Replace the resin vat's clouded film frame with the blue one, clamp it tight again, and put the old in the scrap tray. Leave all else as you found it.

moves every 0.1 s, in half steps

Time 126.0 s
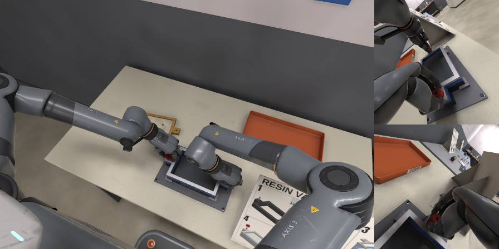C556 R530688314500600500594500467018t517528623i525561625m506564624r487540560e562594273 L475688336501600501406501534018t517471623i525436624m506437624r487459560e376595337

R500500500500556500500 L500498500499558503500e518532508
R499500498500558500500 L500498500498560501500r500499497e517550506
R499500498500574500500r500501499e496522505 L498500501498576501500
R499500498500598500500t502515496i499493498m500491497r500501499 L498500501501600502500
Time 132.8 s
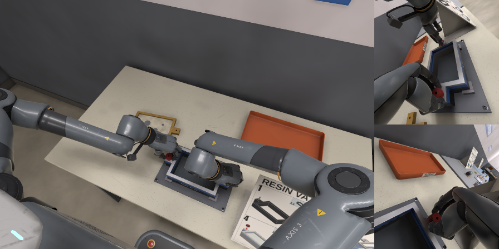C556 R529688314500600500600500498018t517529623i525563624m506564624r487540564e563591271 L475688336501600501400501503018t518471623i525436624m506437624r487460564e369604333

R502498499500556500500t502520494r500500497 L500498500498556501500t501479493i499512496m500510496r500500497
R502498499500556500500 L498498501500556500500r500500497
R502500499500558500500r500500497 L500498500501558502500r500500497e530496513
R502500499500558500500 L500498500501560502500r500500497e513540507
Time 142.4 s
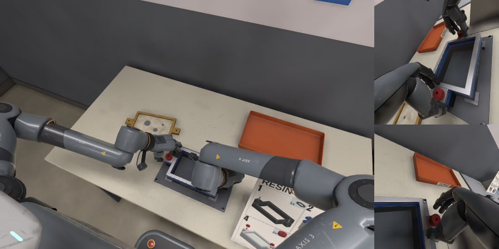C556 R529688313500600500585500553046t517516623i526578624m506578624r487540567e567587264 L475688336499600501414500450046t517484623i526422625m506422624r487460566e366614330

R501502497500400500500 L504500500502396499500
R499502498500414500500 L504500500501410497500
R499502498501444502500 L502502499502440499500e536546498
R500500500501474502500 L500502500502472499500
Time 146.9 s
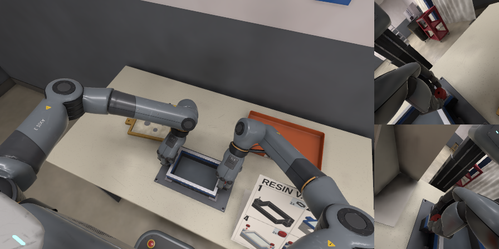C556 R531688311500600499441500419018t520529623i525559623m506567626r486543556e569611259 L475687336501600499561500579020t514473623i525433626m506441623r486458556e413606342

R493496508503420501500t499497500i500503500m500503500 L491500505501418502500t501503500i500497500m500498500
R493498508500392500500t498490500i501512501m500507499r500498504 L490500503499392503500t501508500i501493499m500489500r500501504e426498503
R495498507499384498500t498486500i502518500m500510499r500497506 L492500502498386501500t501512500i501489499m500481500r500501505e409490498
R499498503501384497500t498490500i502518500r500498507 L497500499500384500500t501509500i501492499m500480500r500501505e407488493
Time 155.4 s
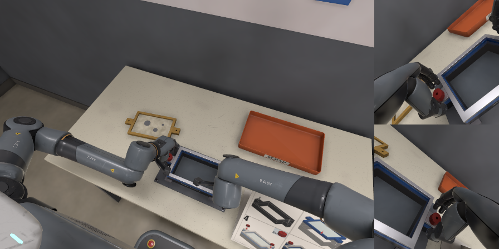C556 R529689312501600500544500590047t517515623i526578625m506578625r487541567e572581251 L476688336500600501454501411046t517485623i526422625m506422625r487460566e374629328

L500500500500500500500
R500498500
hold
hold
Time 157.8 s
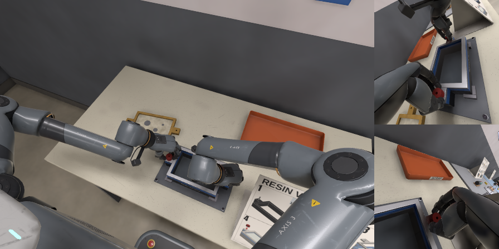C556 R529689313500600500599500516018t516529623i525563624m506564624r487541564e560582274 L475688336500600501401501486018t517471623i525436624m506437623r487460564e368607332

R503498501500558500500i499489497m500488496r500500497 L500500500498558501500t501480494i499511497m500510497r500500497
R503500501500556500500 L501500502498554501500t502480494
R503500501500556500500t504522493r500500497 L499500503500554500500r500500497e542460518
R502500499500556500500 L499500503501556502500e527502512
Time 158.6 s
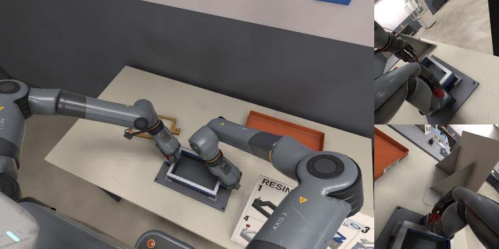C556 R530688313501600500573500432018t517529623i525563624m506563624r487541558e558593277 L475688336502600500428501569018t517471623i525436624m506437624r487459558e381604338

R502500499501610502500r500501498 L498502501501610502500
R502500499501616502500 L498500501500616500500e594518516
R501500497501616502500e527524466 L498500501499618503500
R501500497501614502500 L500500500500618504500
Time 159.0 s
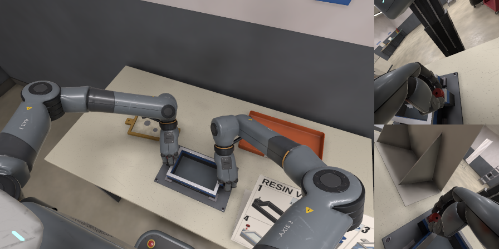C556 R531689313500600500497500400018t517529623i525563624m506563624r486542556e563600272 L474688336502600499504501600018t517471623i525437624m506437624r487458557e400608342

R501500497500602500500 L500500500501604502500e587494499
R501500497500584500500 L498500501501584502500
R501500497501556502500 L498500501503556501500
R499500498501522502500 L498500501503524501500
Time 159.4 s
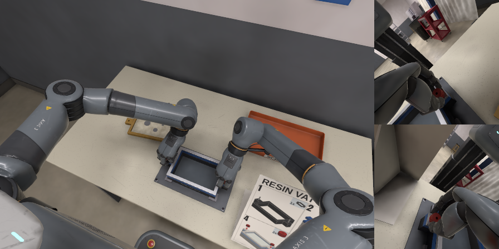C556 R531689312500600499439499421018t517529623i525563624m506563624r486542556e568602263 L475688337501600498562501579018t517471623i525437624m506437624r487458557e413607341

R499500498502504499500
hold
Rt502518495i499492498m500491496 Lt501481494i499510497m500509496r500499499
R500498500500498500500t501509498i500496499m500496498 L498500501500498500500t501491498i500505499m500505498
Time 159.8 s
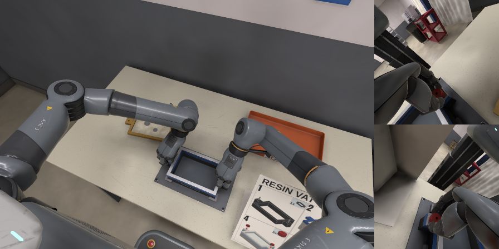C556 R531689312500600500437500422018t517529623i525563624m506563624r486542556e569602262 L475688337500600499564501577018t517471623i525437624m506437624r486457557e414607341

R500498500500496500500t500500499i500500499m500500501 L498498501500496500500t501500500i500499500m500501500r500501500
R500496500500494500500t500499500i500501500m500501500 L498498501500494500500t500501500m500499500r500501501
R500496500500492500500t500499500i500501500m500501500 L498496501500492500500t500501500i500498500m500498500
R500496500500462500500t500499500i500502500m500502499 L498496501500462500500t500501500i500498500m500498500e481492504
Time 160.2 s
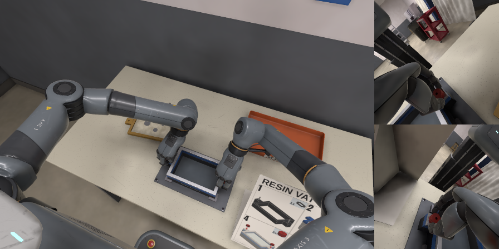C556 R531688312500600500441500420022t517526623i525565625m506565625r486542556e568602263 L474688337500600499561501580022t516474623i525435624m506435625r487458557e413607341

R500496500500420500500t500497500i500503500m500503500 L499498498500420500500t500503500i500497500m500497500
R499498503500394500500t500491500i501509500m500510499r500499504 L497500499500394500500t501509500i501491500m500490500r500501504
R498500504501386497500t500489500i501512500m500513500r500499505 L497500499500384500500t500511500i501488500m500488500r500501505e412494499
R497498502501384497500t500492500m500509500r500500506 L499498498500382500500t500508500i501491500r500501505
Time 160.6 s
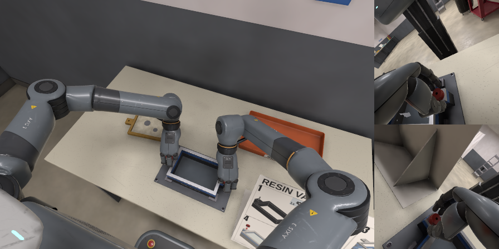C556 R531688313500600500508500400038t517519623i526573625m506574624r487541559e562599272 L474688337500600500494500600038t517481623i526426625m506426625r487459561e399606342

R498498501500384500500r500499506 L500498496499384498500r500501505e401476487
R499500498500390500500t500499500r500499505 L502500495501390497500t500501500r500501504
R500500500499396498500e486458512 L502498499501396497500
R498500501499406498500r500500502 L502500499501406497500r500500502e453452485
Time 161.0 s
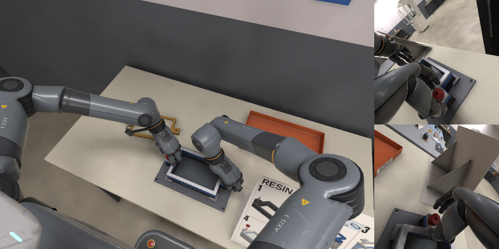C556 R530688313499600500579500439047t516515623i526578624m506578625r487540566e558591277 L475688336500600501422499563046t516485623i526422624m506422625r487460566e381600338

R498498501500426500500 L501500497499424498500
R500500500500440500500 L501498497499438498500
R502500499502444499500 L502498496499442498500
R500500500502442499500e502486492 L504498495501442497500e452554476
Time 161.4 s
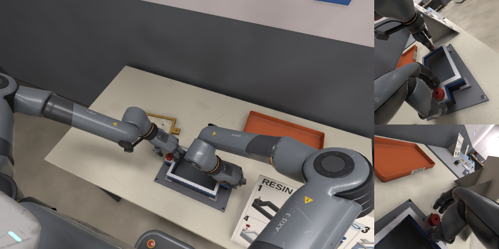C556 R530688313500600500599500485047t516515623i526578624m506578625r487541567e559585276 L475688336499600500401499517046t516485623i526422624m506422625r487460567e374596336

R497500499500434500500 L500500496501434497500
R497500499500426500500 L499500498501424497500
R497500499500418500500 L502500499502414499500
R499500498500404500500 L504500500502400499500e503590480
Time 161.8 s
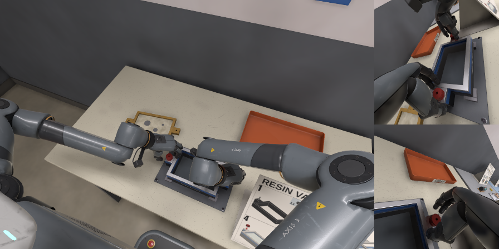C556 R529688313500600500592500540047t516515623i526578624m506578625r487541567e562579271 L475688336499600500407499463046t516485623i526422624m506422625r487460567e366613330

R499500498500398500500e521456444 L505500502503396498500
R499502498501410502500 L505500502503408498500
R499502498501434502500 L503502501502430499500
R499502498500466500500 L500502500501462502500
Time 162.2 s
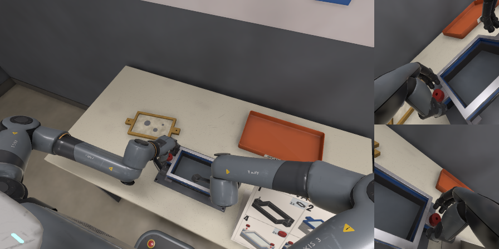C556 R529688313500600500548500588047t516515623i526578624m506578625r487541567e566572260 L476688336500600501450501413046t516485623i526422624m506422625r487460567e373629328

R498500501500490500500 L499502498501488502500
R498500501
L498500501
Rt500504500i500497500m500496500 Lt500496500i500503500m500504500
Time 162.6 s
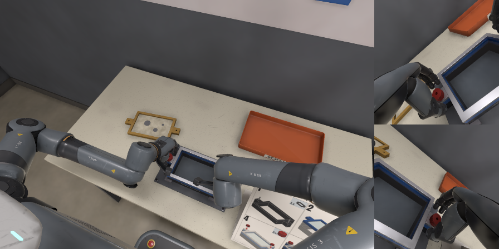C556 R528688313500600500544500590047t516515623i526578624m506578625r487541567e566572259 L476688336500600501455501411046t516485623i526422624m506422625r487460567e374631328

R502500499500502500500t500510500i499491500m500490500 L502500499500502500500t500490500i499509500m500510500
R502500499500504500500t500512500i499489500m500488500 L500500500500506500500t500488500i499512500m500512500
R500500500500508500500t500511500i499489500m500488500 L498500501500508500500t500489500i499511500m500513500
R499500503500524500500t500510500m500495500 L500500500500522500500t500491500i500505500m500506500e484476504
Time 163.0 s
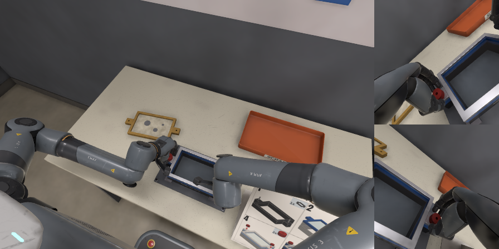C556 R529689313500600500547500588024t516526624i525567625m506566625r487541567e566572260 L476688336499600501452501413023t516474623i525433625m506434625r487460567e374630328

R501500502500562500500t500498500i500495500m500498500 L500500500500562500500t500503500i500505500m500505499
R501500502500596500500t501501499i500499500m500498499e476536559 L499500498500598500500t501495498i500503499m500505498r500500499
R502500503500610500500t503514496i500494498m500492497r500500498 L499500498497610499500t502482494i499510497m500510496r500500497
R501500502500606500500t504527491i499490496m500487494r500500497 L499502494497606499500t503469489i499516494m500513494
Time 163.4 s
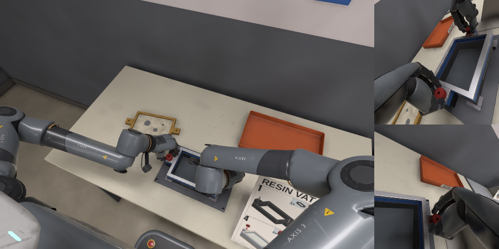C556 R529688314500600500589500545020t516527623i525562624m506565625r487541566e562579270 L475688338499600502410500456019t517473623i525432625m506441623r487460566e366615329

R502500496500584500500t504531488i499487495m500484492 L503502485497586499500t503470489i498519494r500500497e519420526
R503500496500564500500t504528489m500483492r500500497 L503502477497568499500t504475490r500500497e535422529
R502500496500558500500t504528489m500482492r500500497 L502500471496560500500t505481492r500500497
R502498495502556499500 L497500467495558503500t504482492i498523493m500503499r500500497e550440523
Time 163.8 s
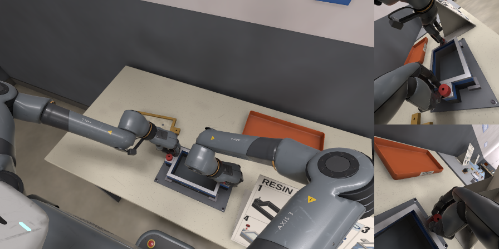C556 R529689314500600499600500492016t516530623i525559623m506565624r487541562e560586275 L476688340502600503400502508000t517455618i525433625m506449620r487460562e372598335

R502500495502556499500r500500497 L494502465496560505500t503488495i498521494r500500497e537474516
R502502495502558499500 L488504463496562505500t499516507i500505500m500491505r500500502e524512509
R499502494501556497500 L481506463494562506500r500500506e509542504
R499502494499560498500t505529488i499491497r500501497 L477506460494566506500i500504499e508554502
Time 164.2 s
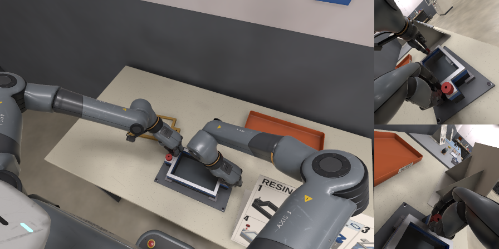C556 R530688314500600500587500451016t515530623i525559623m506565625r487541560e559591276 L478687341503600504412501547003t518459621i525436626m506443624r487460563e379598338

R499502494500578500500 L475508457492584507500t499508502r500500504e535546510
R497502490500600500500t503524490i499492498m500481493 L484504484498604504500
R495506487498610501500t500519492r500501499 L492504493498616504500
R492508486499614503500e520532475 L496504498498618504500e600524515
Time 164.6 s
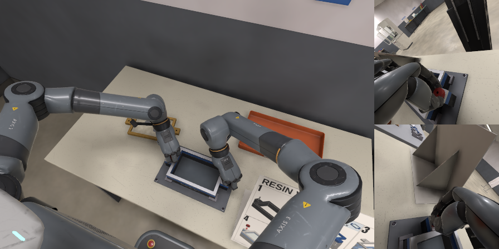C556 R532687314501600500536500407000t522544619i524553622m506564625r487542557e560597275 L475688336502600500465501594015t516469624i525436625m506438625r487460567e390607340

R489510488501616502500t498513495 L497502499499618503500i500505498m500501499
R488510495501616502500t498505499i500495498m500484494 L497502499501616502500i500504499e600504503
R489508501501602502500t498498502i500499500m500489496 L498502504501602502500t500497500e582488499
R491508505501582502500t498494503i500501501m500491497 L500500504501582502500t499495499
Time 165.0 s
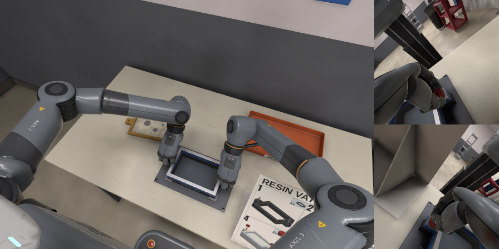C556 R532687311501600500456500410000t520548618i524553622m506562626r486542557e567602266 L474688336501600499545501589017t518471624i525437625m506438625r487460567e410608342

R492510507501550502500t497493503i500503501m500495497 L498500505501548502500
Rt498492504i500501501m500493498 L498502505501518502500
Rt498491504i500501501r500500501 Lt498494499
Rt498490504i500501501m500493499r500499502
